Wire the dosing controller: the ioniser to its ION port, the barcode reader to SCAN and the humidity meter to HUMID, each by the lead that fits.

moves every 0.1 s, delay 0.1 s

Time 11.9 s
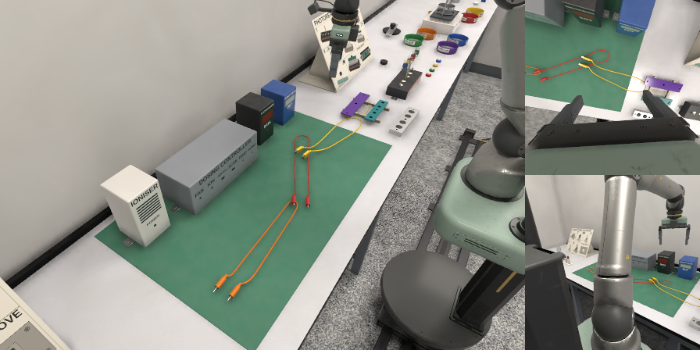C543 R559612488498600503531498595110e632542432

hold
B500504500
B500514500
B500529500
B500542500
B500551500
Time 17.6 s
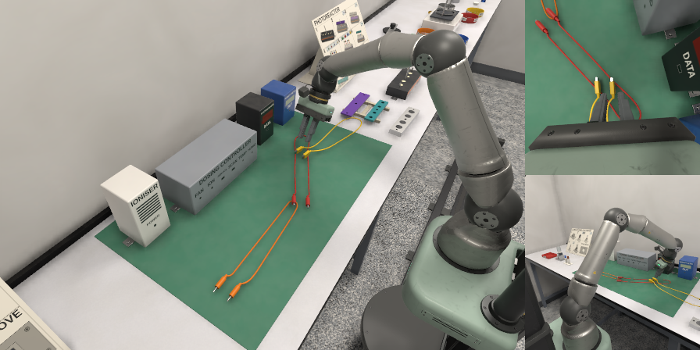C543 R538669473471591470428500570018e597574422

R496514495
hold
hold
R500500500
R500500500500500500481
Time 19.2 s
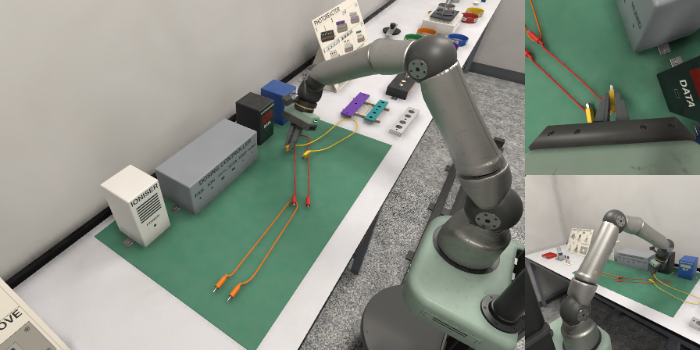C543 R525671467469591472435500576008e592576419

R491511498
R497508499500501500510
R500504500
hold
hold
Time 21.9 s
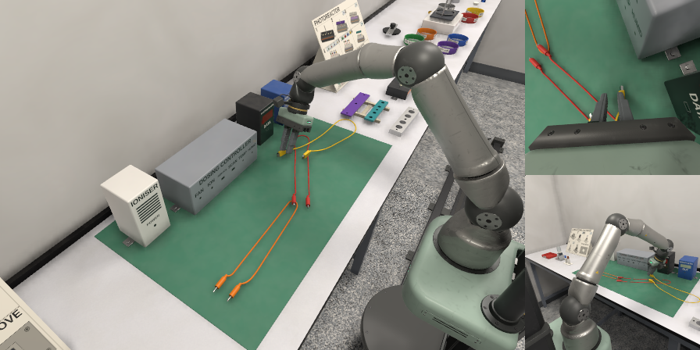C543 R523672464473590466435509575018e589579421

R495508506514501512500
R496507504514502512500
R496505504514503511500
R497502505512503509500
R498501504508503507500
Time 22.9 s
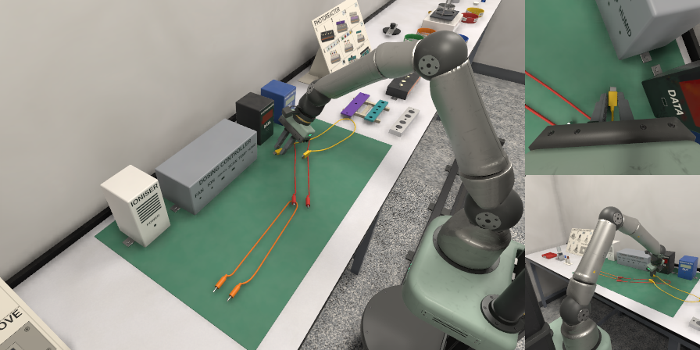C543 R518675470453588492442476578018e594573416

R499507502486503490482
R500507501491502494500
hold
hold
hold
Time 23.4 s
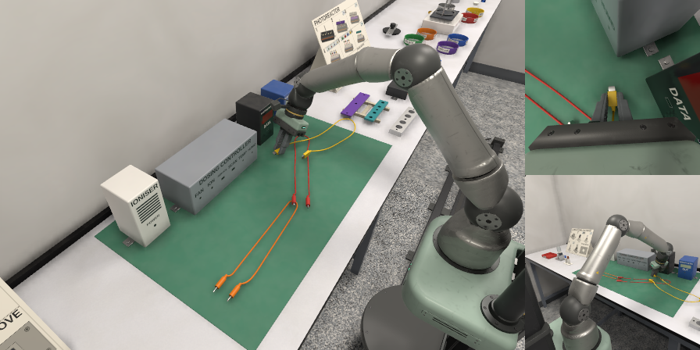C543 R518677470465590475443500582015e587581421

hold
R501497500500504500500
R503491500500509500500
R504488501501515500500
R504489502501521500500
R503490504500527500500
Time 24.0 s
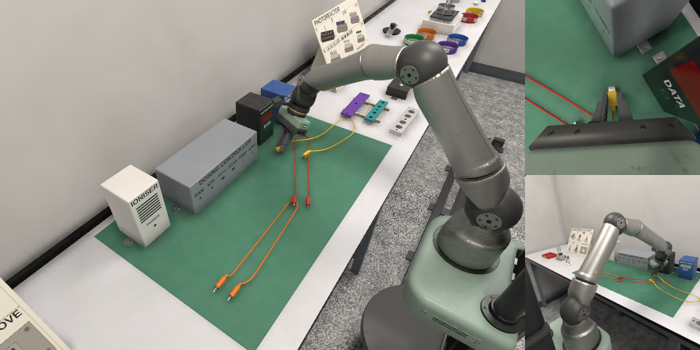C543 R519674471462591481454500589015e589578418

R503491506500531500500
R502493507500532499500
R501493508500532499500e498493477
R500494510500532500500e494496477
R498494510501531500500
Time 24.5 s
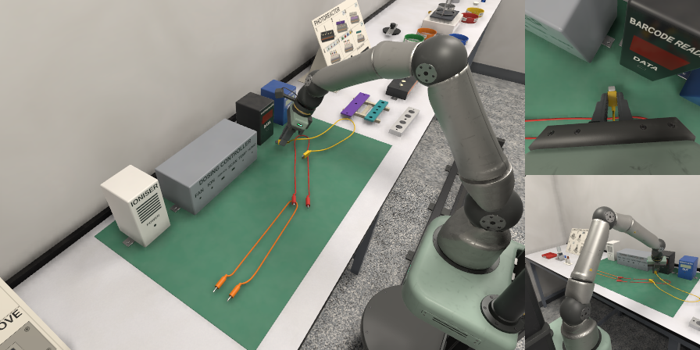C543 R520670474458591504510500599015e591572407

R496495511501528500500
R493496511500523500500
R492498511500516500500
R491500509500510500500
R494501505500505500500
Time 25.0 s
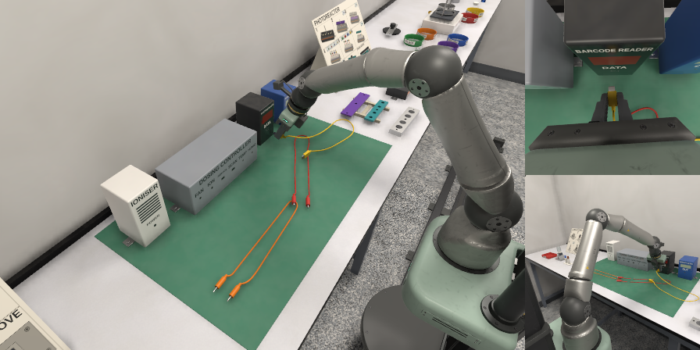C543 R518667480465591523554500584016e584574399

hold
R500500500
hold
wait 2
R500500501
R501500501
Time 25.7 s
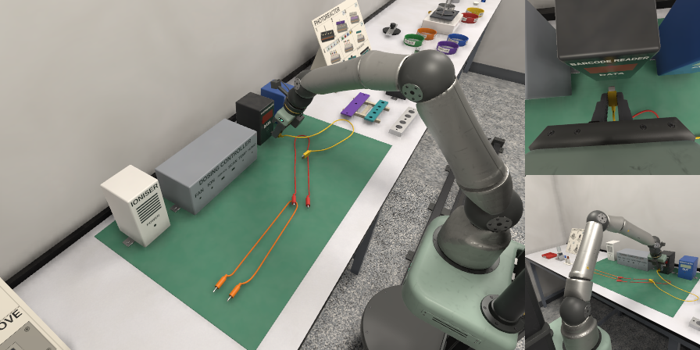C543 R516667481466591524558500581015e582575399

hold
hold
hold
R496498503
R493497506
R493498506
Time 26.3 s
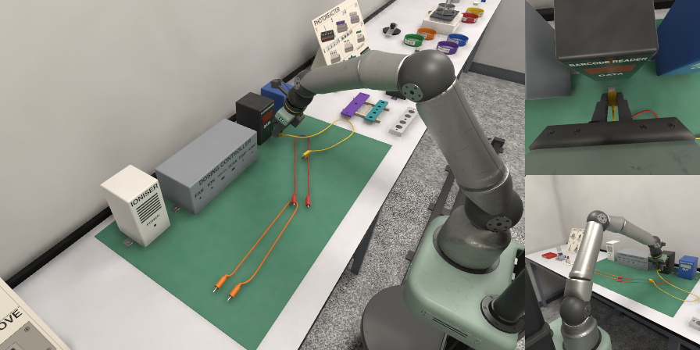C543 R516667482466591524558500581015e582575400

R495499505
R495500504
R495500503
R495500504
R494499505
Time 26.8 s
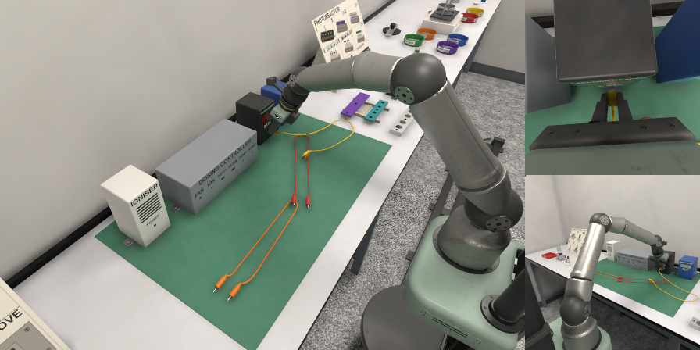C543 R513667484466591524558500581015e580578401

R492499506
R491499506
R492499505
hold
R497499502
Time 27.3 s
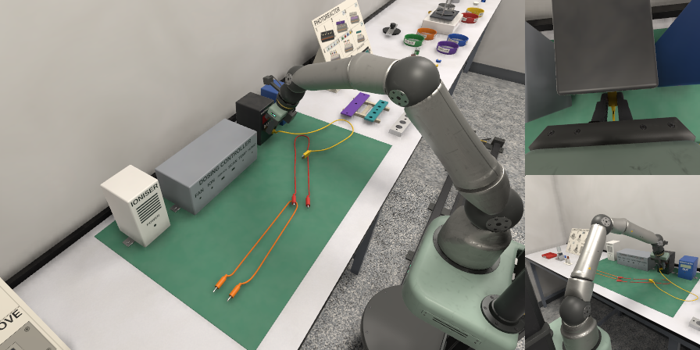C543 R511667486467592523558500581015e578580403

R500499500
R501499500
hold
hold
R501499499500500500512
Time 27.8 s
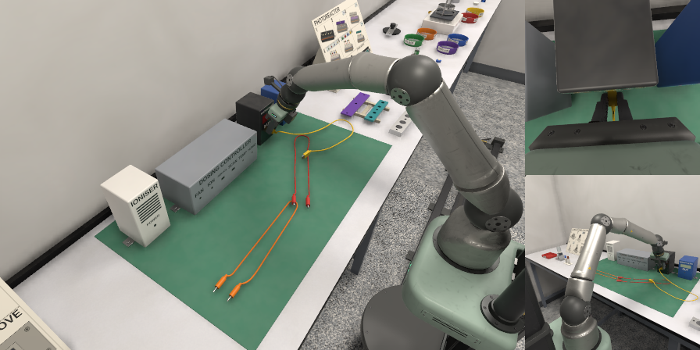C543 R511667486466591524558500581015e579579402

hold
hold
hold
R501497499
R504490497
R510484495500495500500
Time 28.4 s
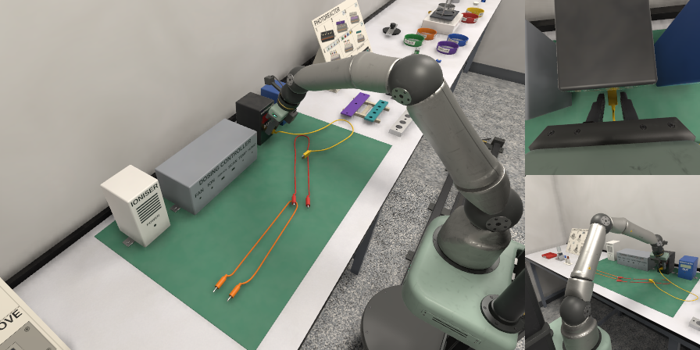C543 R512666485466591524558500581027e579578402

R517480492500487500500e521484499
R522482490500480500500
R522488489500474500500
R522494491499471499500
R521497492499470499500
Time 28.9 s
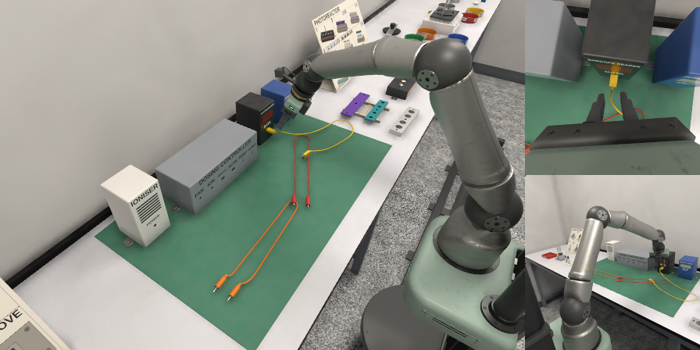C543 R521657481460591514533500595027e591570403

R521499492500470500500
R521501492500471500500
R520502493500470499500
R520503493500470499500
R521504493500471500500e501503511
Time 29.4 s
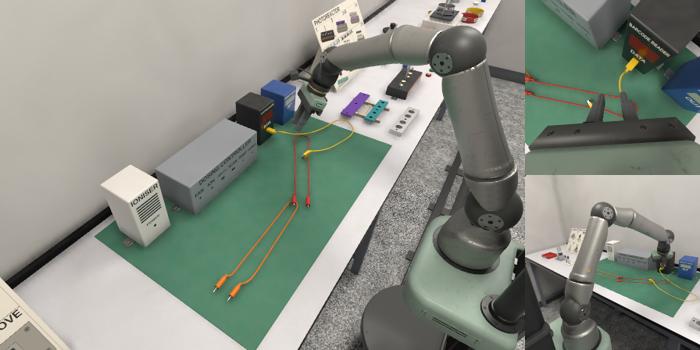C543 R532657476460591490476500597027e599568410

R521505492500470500500
R519506492500472499500
R517507493500476499500
R512509493499482500500
R506511494499489500500
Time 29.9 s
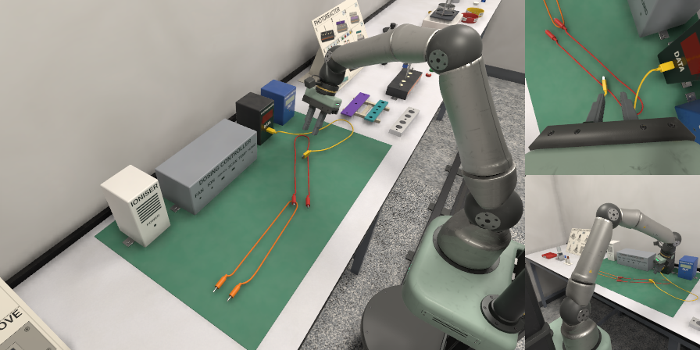C543 R543660472471592472430500571027e601569416

R503509496500495500500
hold
R500501499
hold
hold
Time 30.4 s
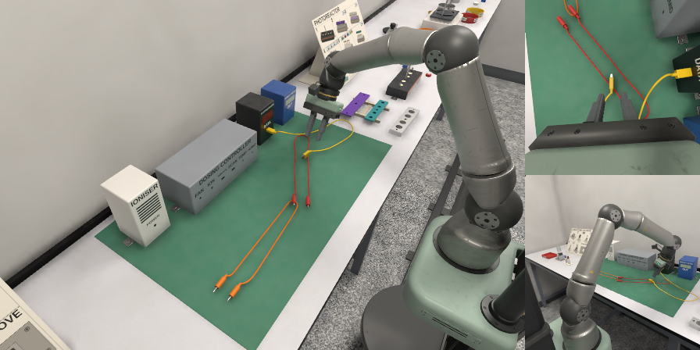C543 R545663470474591469423500564027e600570417

R496507495500501500491
R493515490500502499500
R491521488500502499500
R492522489500502500500
R494518492
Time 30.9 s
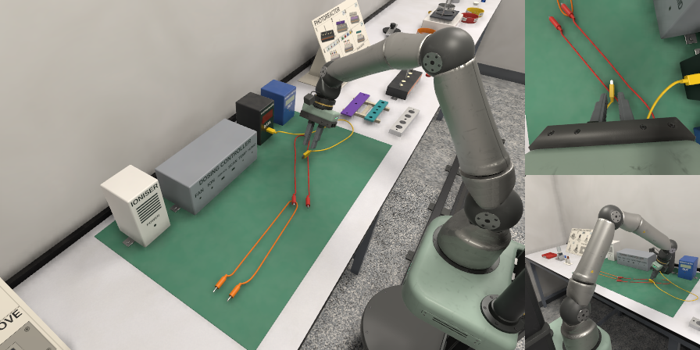C543 R542670466474591469424501566018e598571417

R496512495
hold
R500501499
R500500500500500500481
hold
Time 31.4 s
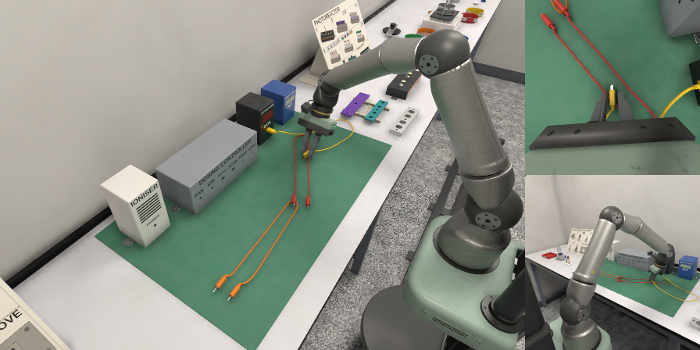C543 R540675464473591469425500566018e596572417

hold
hold
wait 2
R494492496500501500500
R487486491500502500500
R477487484501503500500
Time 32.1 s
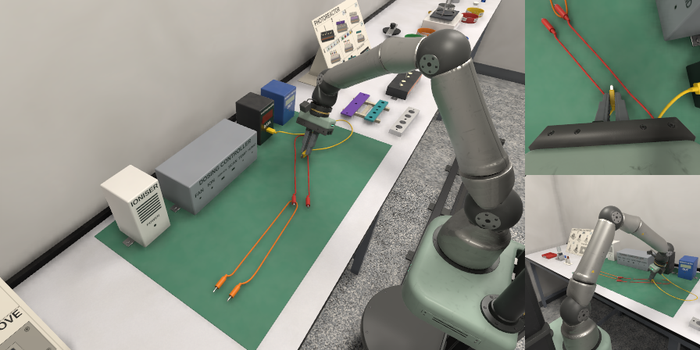C543 R538672463473591469426500567008e597572416

R469493479500504500500
R466499476500504500500e487503487
R467505478500504500500
R473510482500503501500
R482512488500502501500
